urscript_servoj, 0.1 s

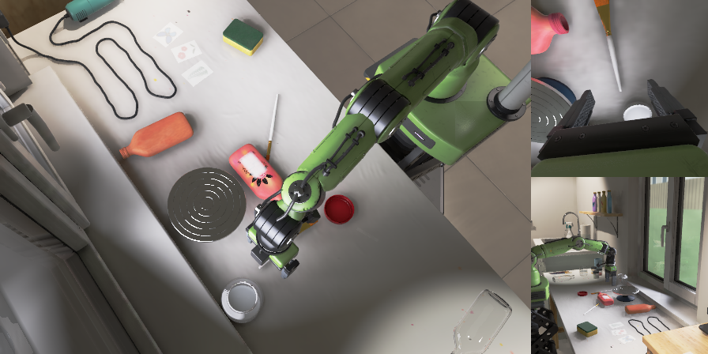R joints -10 72 -1 44 -2 64 5, 577 97 818, 0 0 -100, -11 99 0, 94. Torso joints 180. Camera 770 257 1844, -26 -28 -92, -80 60 5
servoj([-0.1736, 1.2559, -0.0145, 0.7626, -0.0277, 1.1216, 0.0851])
rq_move(0)
set_torso([0.180])

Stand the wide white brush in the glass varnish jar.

servoj([-0.1718, 1.3050, -0.0152, 0.7495, -0.0276, 1.0853, 0.0829])
rq_move(109)
